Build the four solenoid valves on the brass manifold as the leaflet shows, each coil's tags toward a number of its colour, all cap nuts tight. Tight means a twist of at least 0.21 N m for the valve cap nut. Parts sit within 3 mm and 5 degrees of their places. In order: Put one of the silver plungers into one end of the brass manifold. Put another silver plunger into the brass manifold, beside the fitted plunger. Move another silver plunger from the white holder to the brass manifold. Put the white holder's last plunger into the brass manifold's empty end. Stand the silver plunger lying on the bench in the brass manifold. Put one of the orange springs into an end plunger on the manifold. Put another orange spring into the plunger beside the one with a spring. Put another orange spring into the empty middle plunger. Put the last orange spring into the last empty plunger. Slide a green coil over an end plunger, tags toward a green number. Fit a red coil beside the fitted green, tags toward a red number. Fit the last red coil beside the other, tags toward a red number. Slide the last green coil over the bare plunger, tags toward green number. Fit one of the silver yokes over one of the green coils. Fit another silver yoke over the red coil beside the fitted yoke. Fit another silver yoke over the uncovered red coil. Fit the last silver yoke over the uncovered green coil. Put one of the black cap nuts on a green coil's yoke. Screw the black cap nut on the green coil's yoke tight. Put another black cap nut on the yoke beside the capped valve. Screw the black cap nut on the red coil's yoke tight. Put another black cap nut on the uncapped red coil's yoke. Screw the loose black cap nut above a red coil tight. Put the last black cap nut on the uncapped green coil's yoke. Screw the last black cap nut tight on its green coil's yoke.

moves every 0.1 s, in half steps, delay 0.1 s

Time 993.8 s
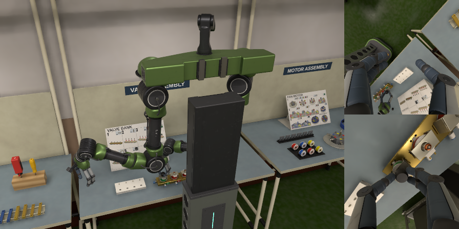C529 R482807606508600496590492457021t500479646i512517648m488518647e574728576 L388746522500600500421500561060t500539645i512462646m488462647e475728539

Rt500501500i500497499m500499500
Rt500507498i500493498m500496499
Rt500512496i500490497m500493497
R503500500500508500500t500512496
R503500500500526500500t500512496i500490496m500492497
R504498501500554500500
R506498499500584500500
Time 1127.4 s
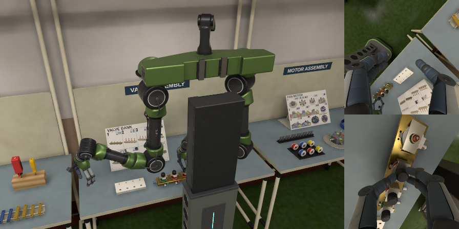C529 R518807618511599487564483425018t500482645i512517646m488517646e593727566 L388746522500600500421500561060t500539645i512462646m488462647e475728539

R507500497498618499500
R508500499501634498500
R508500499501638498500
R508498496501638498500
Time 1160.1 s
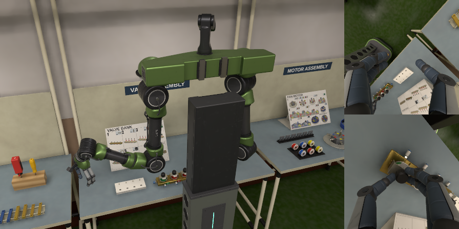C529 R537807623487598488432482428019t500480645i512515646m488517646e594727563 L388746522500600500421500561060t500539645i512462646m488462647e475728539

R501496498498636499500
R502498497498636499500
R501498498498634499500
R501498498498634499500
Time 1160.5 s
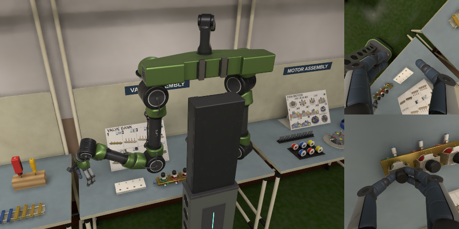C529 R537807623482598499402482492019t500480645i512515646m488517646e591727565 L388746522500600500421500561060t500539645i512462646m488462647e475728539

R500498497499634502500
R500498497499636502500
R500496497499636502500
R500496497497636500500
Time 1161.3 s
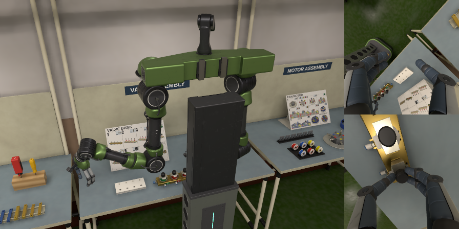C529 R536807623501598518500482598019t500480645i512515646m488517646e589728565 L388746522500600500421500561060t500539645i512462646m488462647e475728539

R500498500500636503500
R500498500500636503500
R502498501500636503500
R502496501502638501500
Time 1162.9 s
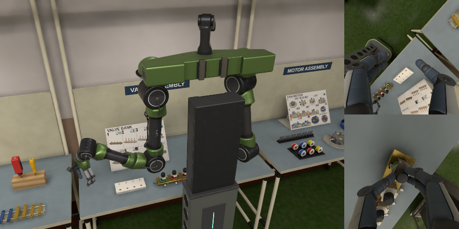C529 R536807624513599489577483439019t500480645i512515646m488517646e597725556 L388746522500600500421500561060t500539645i512462646m488462647e475728539

R499492494500388500500t500499500i500502500m500502500
R499494494500370500500t500498500i500503500m500504500
R501496496500360503500t500497500i500504500m500505500
R501498498500358503500t500495500i500508500m500507500
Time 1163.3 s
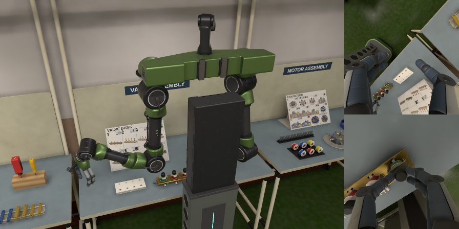C529 R537806623518598499598482495024t500477645i512518647m488518646e595726557 L388746522500600500421500561060t500539645i512462646m488462647e475728539

R501498498499356502500
R501500498499356502500t500499500
R502500497497356500500
R504500498498356499500
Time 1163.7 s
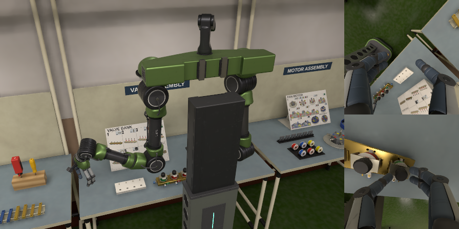C529 R537806623512598514566482573035t500472645i512525647m488525646e592727561 L388746522500600500421500561060t500539645i512462646m488462647e475728539

R504498501498356499500
R504498501498356499500
R504498501498356499500
R506500499500356500500
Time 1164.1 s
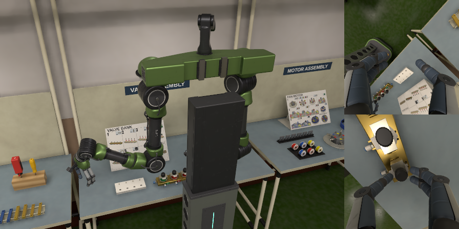C529 R537806623497598518485482597035t500473645i512526647m488525646e589728565 L388746522500600500421500561060t500539645i512462646m488462647e475728539

R504500501500356500500
R504500501501356498500
R503500502501354498500
R502500501501354498500
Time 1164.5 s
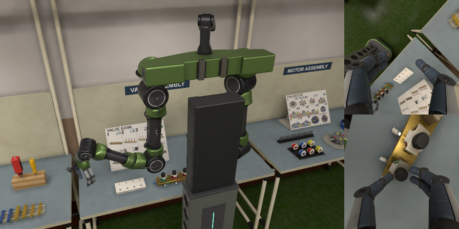C529 R537806623484598509415482550035t500473645i512526647m488525646e589728566 L388746522500600500421500561060t500539645i512462646m488462647e475728539

R502500501501356498500
R502500501501356498500
R502498501501356498500
R502498501501356498500
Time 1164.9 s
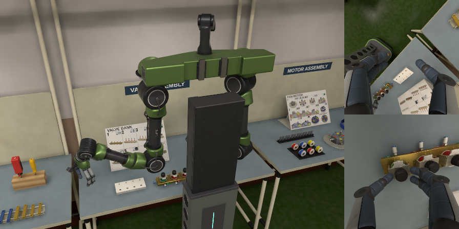C529 R537806623483598494408482466035t500473645i512526647m488525646e592727564 L388746522500600500421500561060t500539645i512462646m488462647e475728539

R500498500500356500500
R498498499502356501500
R498500499502356501500
R498502499503362502500
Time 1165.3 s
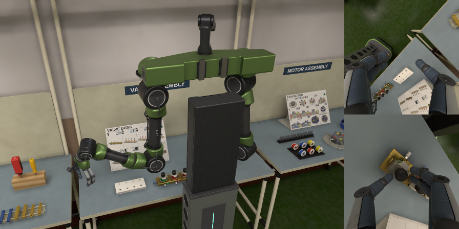C529 R537806623495598482469482407035t500473645i512526647m488525646e596726561 L388746522500600500421500561060t500539645i512462646m488462647e475728539

R500504500500370503500
R500504500500396503500
R500502503503438502500
hold
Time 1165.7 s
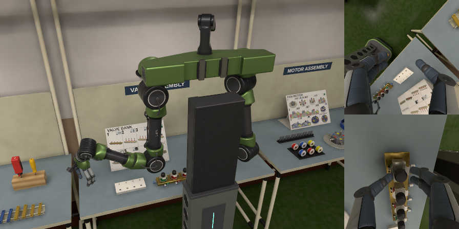C529 R537806623508598484545482412035t500473645i512526647m488525646e598726557 L388746522500600500421500561060t500539645i512462646m488462647e475728539

R503500500502492501500
R502500497499498502500
hold
hold
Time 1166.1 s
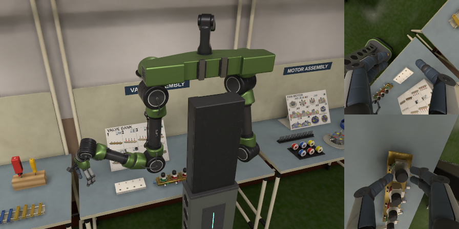C529 R537807623509599486555483418035t500473645i512526647m488525646e598725557 L388746522500600500421500561060t500539645i512462646m488462647e475728539

hold
Rt500505500i500495500m500495500
hold
Rt500505500i500495500
Rt500505500i500495500m500495500
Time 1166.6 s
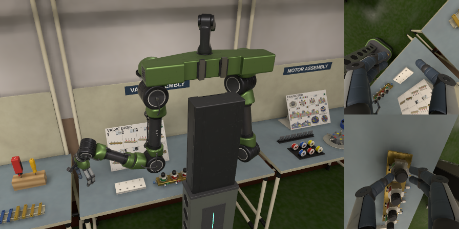C529 R537807623509599486555483418027t500477646i512522647m488521646e598725557 L388746522500600500421500561060t500539645i512462646m488462647e475728539

Rt500499500i500495500m500495500
Rt500499500i500495500m500495500
R503500500i500495500m500495500
Ri500494500m500501500
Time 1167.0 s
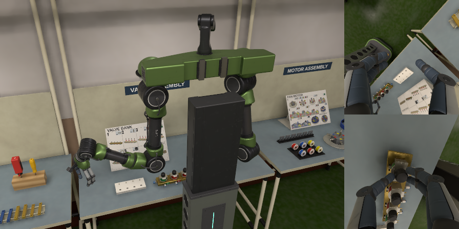C529 R537807623509599486555483418023t500477646i512517647m488517647e598725557 L388746522500600500421500561060t500539645i512462646m488462647e475728539

R502500501500510500500t500504499i500498499m500498499
R502500501500530500500t500509497i500495498m500495498
R502500501500558500500t500511497i500494497m500492498
R502500501498588499500
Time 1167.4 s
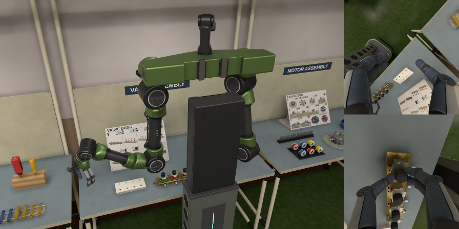C529 R537807623508599485546483413020t500478645i512515647m488516646e598725557 L388746522500600500421500561060t500539645i512462646m488462647e475728539

R503498500500612500500i500493497
R503498500501628498500m500492497
R503498500501634498500t500511496i500492497
R503498500501636498500t500512496i500491497m500491497
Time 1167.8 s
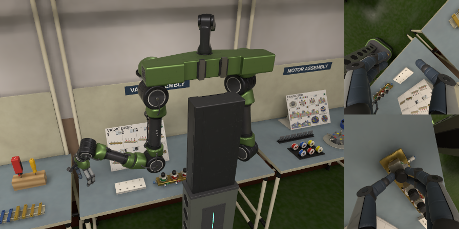C529 R537807623496598482481482404019t500478645i512515646m488516647e597726559 L388746522500600500421500561060t500539645i512462646m488462647e475728539

R503498500501636498500t500513495m500490496
R503498500500636500500
R504498498498634499500t500512496
R502498497498634499500
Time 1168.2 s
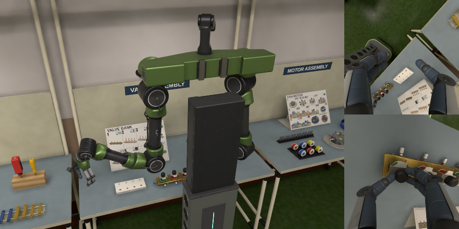C529 R537807623484598493411482459019t500479645i512515647m488516647e593727564 L388746522500600500421500561060t500539645i512462646m488462647e475728539

R502498497498634499500
R501500498498636499500
R500500497498636499500
R500498497498636499500
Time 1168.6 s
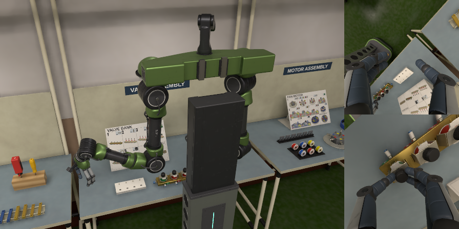C529 R537807623483598506406483528019t500479645i512515647m488516646e590728566 L388746522500600500421500561060t500539645i512462646m488462647e475728539

R500498497499634502500
R500498497499634502500
R500498497499636502500
R497498498499636502500
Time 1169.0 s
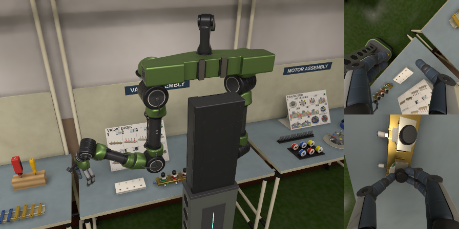C529 R537807623493598516457483588019t500479645i512515647m488516646e588728567 L388746522500600500421500561060t500539645i512462646m488462647e475728539

R497498498499636502500
R498498499500636503500
R497498500500636503500
R497498500500636503500
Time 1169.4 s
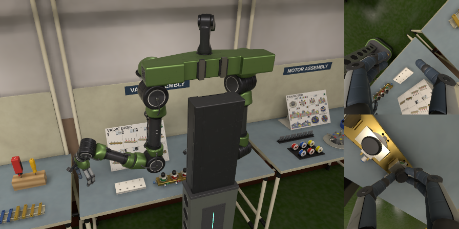C529 R536807623508598516536482592019t500479645i512515647m488516646e589728564 L388746522500600500421500561060t500539645i512462646m488462647e475728539

R497498500500636503500
R499498502502638504500
R499498502503638502500
R500498503503636502500
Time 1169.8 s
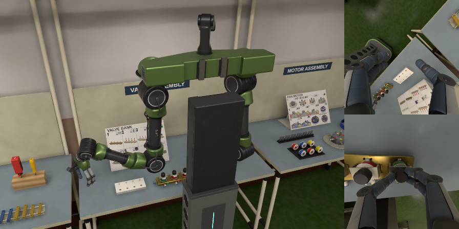C529 R536807623518598503595482525019t500479645i512515647m488516646e593726559 L388746522500600500421500561060t500539645i512462646m488462647e475728539

R500498503503634502500
R500498503503630502500
R500498503503616502500
R499498502503578502500
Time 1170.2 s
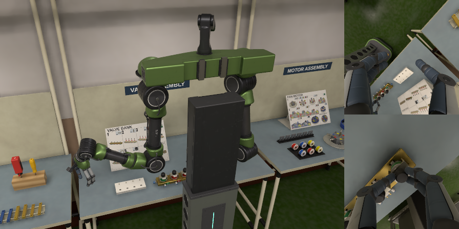C529 R536807623516598491589481457019t500479645i512515647m488516646e596726557 L388746522500600500421500561060t500539645i512462646m488462647e475728539

hold
Rt500511497i500490496
hold
hold
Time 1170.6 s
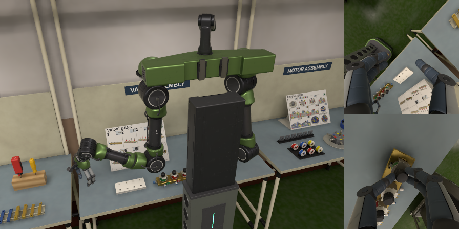C529 R536807624513598488575482436019t500479645i512515647m488516646e597725556 L388746522500600500421500561060t500539645i512462646m488462647e475728539

R498496499500476500500t500508497i500493497m500492497
R498496499500448500500t500502499i500498499m500498499
R500494497500414500500t500499500i500501500m500501500
R500494497502388501500t500498500i500502500m500503500
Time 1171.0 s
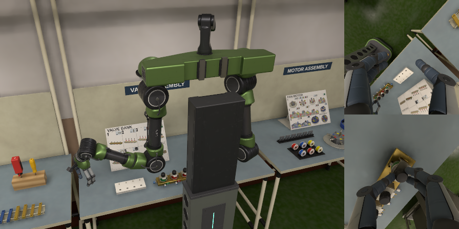C529 R536807623516598492589482458021t500478645i512517647m488516646e596726557 L388746522500600500421500561060t500539645i512462646m488462647e475728539

R500494497500370503500t500497500i500503500m500504500
R500496497500362503500t500496500i500505500m500506500
R500498497499358502500t500495500i500508500m500507500
R502500497499356502500t500498500
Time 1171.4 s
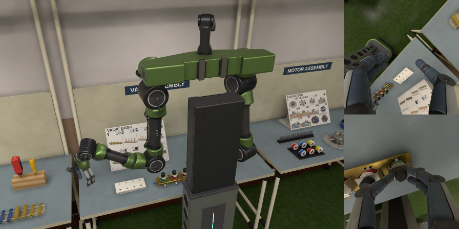C529 R536806623517598505595482526029t500474645i512520647m488521647e594726558 L388746522500600500421500561060t500539645i512462646m488462647e475728539

R502500497499354502500
R504500498497354500500
R504500498498356499500m500501500
R504500498498356499500
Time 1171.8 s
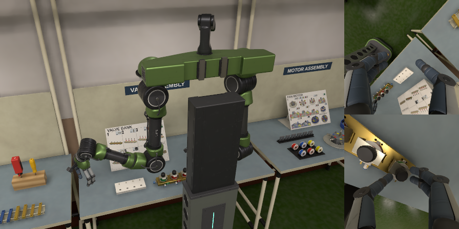C529 R536806623506598516539482591035t500473645i512526647m488525647e591727562 L388746522500600500421500561060t500539645i512462646m488462647e475728539

R504500498498356499500
R504500501498356499500
R504500501498356499500
R504498501500356500500
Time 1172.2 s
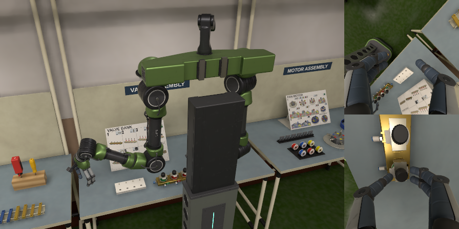C529 R537806623491598515454482587035t500473645i512526647m488525647e588728566 L388746522500600500421500561060t500539645i512462646m488462647e475728539

R503498502500356500500
R503498502501356498500
R502500501501356498500
R502500501501356498500
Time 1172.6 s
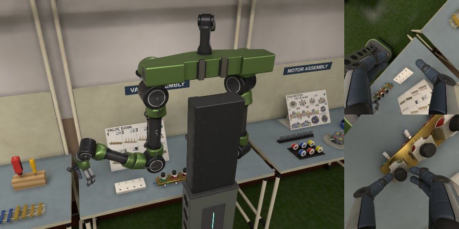C529 R537806623482598501402482509035t500473645i512526647m488526647e590728566 L388746522500600500421500561060t500539645i512462646m488462647e475728539

R502500501500356500500
R502498501500354500500
R500498500502354501500
R500498500503356500500
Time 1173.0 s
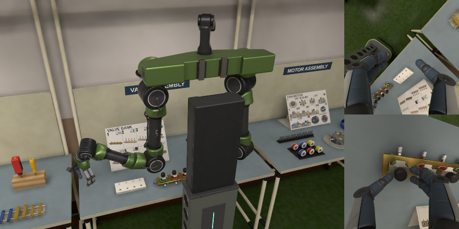C529 R536806624486598488424482437035t500473645i512526647m488526647e593727564 L388746522500600500421500561060t500539645i512462646m488462647e475728539

R500498500502356501500
R500500500502356501500
R500502500502362501500
R500504500503372502500
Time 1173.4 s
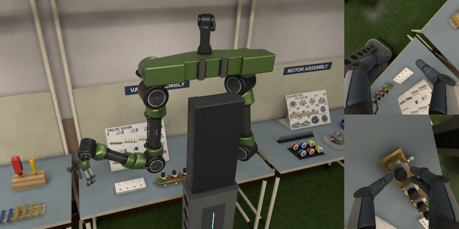C529 R536806623501598481501481402035t500473645i512526647m488526647e597726560 L388746522500600500421500561060t500539645i512462646m488462647e475728539

R499504502502396504500
R499502502502438504500
R500500500502472501500
hold
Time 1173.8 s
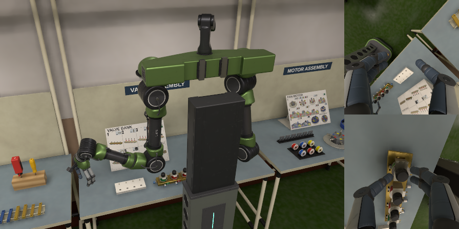C529 R536807624509599486554483417035t500473645i512526647m488526647e598726557 L388746522500600500421500561060t500539645i512462646m488462647e475728539

hold
hold
Rt500504500i500494499m500495500
hold
Rt500504500i500494500m500495500
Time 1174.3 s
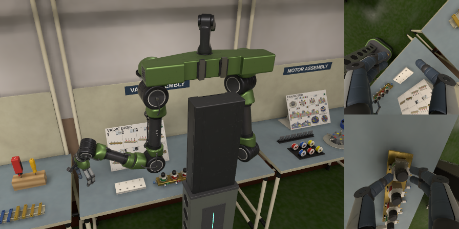C529 R536807624510599486555483418031t500475645i512524647m488524647e598725557 L388746522500600500421500561060t500539645i512462646m488462647e475728539

Rt500504500i500495500m500495500
Rt500504500i500495500m500495500
Rt500504500i500495500m500495500
Rt500499500i500500499m500495500
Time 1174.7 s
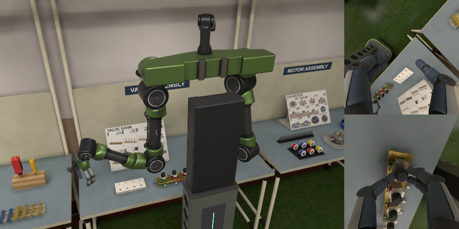C529 R536807624510599486555483418022t500478646i512519647m488517647e598725557 L388746522500600500421500561060t500539645i512462646m488462647e475728539

Rt500502499i500498499m500498499
Rt500507498i500494498m500495498
R502500501t500512496i500491497m500493497
R502500501500510500500t500509497i500493498m500494498
R502500501500530500500i500493498
R504500501500558500500
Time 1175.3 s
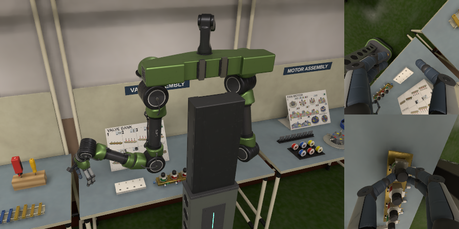C529 R536807624509598485549483415020t500480645i512518646m488517647e598726557 L388746522500600500421500561060t500539645i512462646m488462647e475728539

R504500501499590502500m500493498
R506500499500612500500
R506500499500626500500
R506500499501634498500t500511496i500492497m500493497
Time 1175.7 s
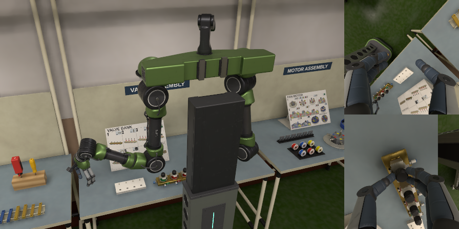C529 R537807624498598482491482402020t500479645i512517646m488516646e597726560 L388746522500600500421500561060t500539645i512462646m488462647e475728539

R506500499500636500500t500512496m500492497
R507498497500636500500t500513496i500491497m500491497
R505498496498634499500t500512496
R503498495500634497500
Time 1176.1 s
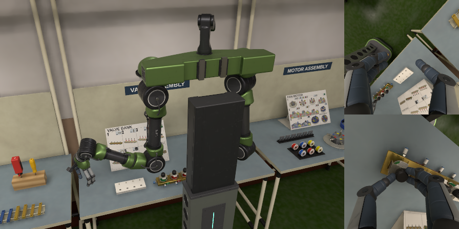C529 R537807624486598488428482433019t500480645i512517646m488516646e595727562 L388746522500600500421500561060t500539645i512462646m488462647e475728539

R502498494498636499500
R502500494498636499500
R501500496498634499500
R498498496498634499500
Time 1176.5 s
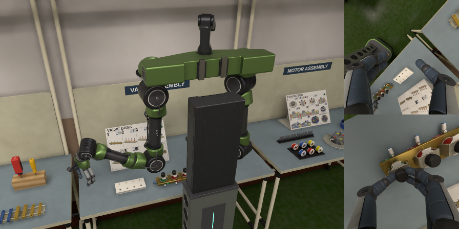C529 R537807623482598504403482519019t500480645i512517646m488516646e590728566 L388746522500600500421500561060t500539645i512462646m488462647e475728539

R498498496498634499500
R498498496497634500500
R497500498499634502500
R497500498499636502500
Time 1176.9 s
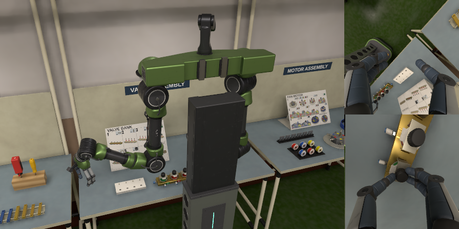C529 R537807623489598514440483578019t500480645i512516646m488516646e588728567 L388746522500600500421500561060t500539645i512462646m488462647e475728539

R497500498500636500500
R496500499500636500500
R497500500499634502500
R496498502499634502500
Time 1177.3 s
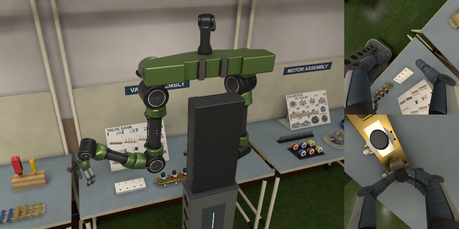C529 R536807623505598517527482595019t500480645i512516646m488516646e589727564 L388746522500600500421500561060t500539645i512462646m488462647e475728539

R498498503499636502500
R498498503500636500500
R499498504502636501500
R500500503502634501500
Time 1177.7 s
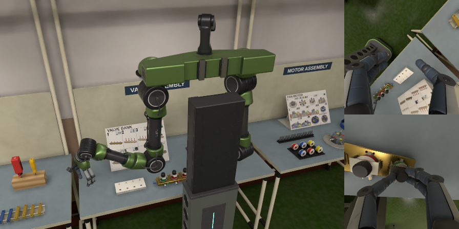C529 R536807623516598507588482544019t500480645i512516646m488516647e592727560 L388746522500600500421500561060t500539645i512462646m488462647e475728539

R500500503502634501500
R502500504502632501500
R503500502502630501500
R503500502502616501500
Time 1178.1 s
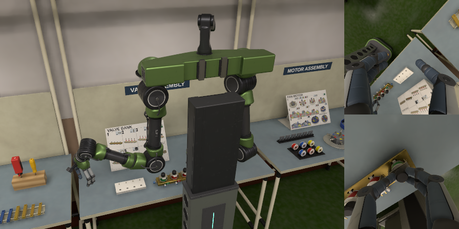C529 R536807623517598495595482475019t500480645i512516646m488516647e595726557 L388746522500600500421500561060t500539645i512462646m488462647e475728538

R502500501502578501500
Rm500490496
hold
hold
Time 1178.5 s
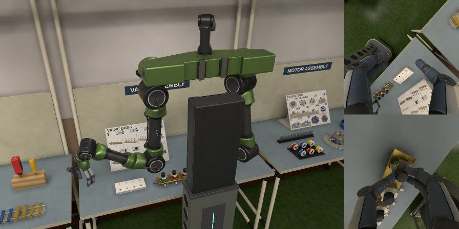C529 R536807624513599489575483436019t500480645i512516646m488517647e597725556 L388746522500600500421500561060t500539645i512462646m488462647e475728539

hold
R501498498500476500500t500508497i500494498m500493497
R501496498500448500500t500502499i500498499m500498499
R501496498500414500500t500499500i500501500m500501500
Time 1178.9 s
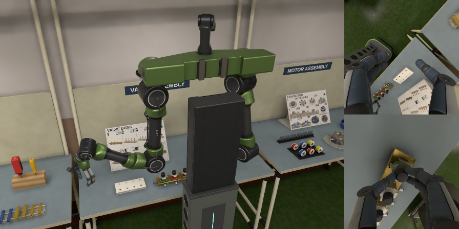C529 R536807624514599490580483442019t500480645i512517646m488516646e597725556 L388746522500600500421500561060t500539645i512462646m488462647e475728539

R501494498500388500500t500498500i500502500m500503500
R501494496499370502500t500498500i500503500m500504500
R501496496499360502500t500497500i500505500m500505500
R501498496499356502500t500495500i500507500m500506500
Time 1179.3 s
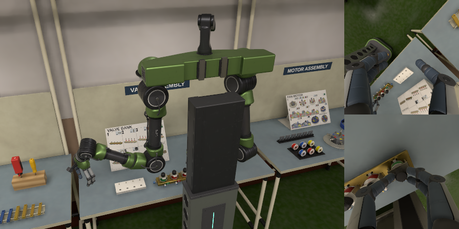C529 R536806623518598503597482516027t500476645i512520646m488521646e594726558 L388746522500600500421500561060t500539645i512462646m488462647e475728539

R502498497499356502500m500505500
R501498498499356502500t500499500
R504500498499356502500
R504500498500356500500
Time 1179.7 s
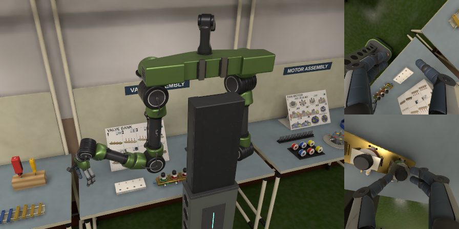C529 R536806623508598515549483586035t500473645i512525646m488525646e591727562 L388746522500600500421500561060t500539645i512462646m488462647e475728539

R506500499498356499500
R506500499498356499500
R504500501498356499500
R504500501501356498500
